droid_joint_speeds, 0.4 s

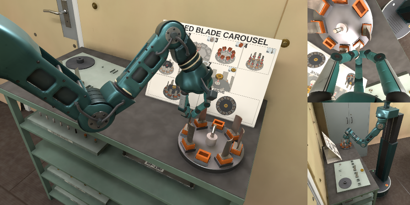R joints 45 28 108 -25 -100 -154, 371 -358 103, 0 -3 -100, -12 99 -3, 1, tips 0 -11 153, 7 4 150, -6 3 151. Torso joints 678. Base. Camera -165 -396 523, 77 22 -59, 30 -95 4

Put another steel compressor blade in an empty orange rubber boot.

[0.01, -0.01, 0.00, 0.01, 0.01, 0.00, 1.00, 0.003, -0.078, 0.052, 0.038, 0.045, 0.033, -0.049, 0.055, 0.045, 0.000, 0.000, 0.000, 0.000]
